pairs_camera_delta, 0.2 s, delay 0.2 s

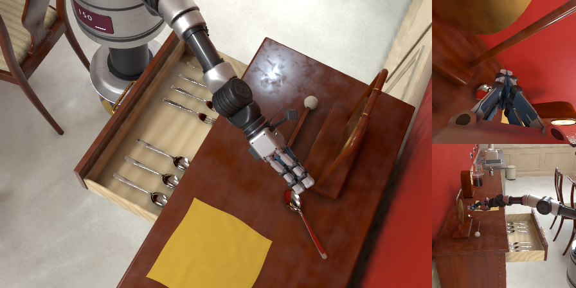R 202 91 1104, 64 77 7, -25 29 -92, 0. Camera 1274, 8 -40 -91

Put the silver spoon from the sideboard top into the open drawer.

position x=-3 y=+13 z=+29 grip=+1
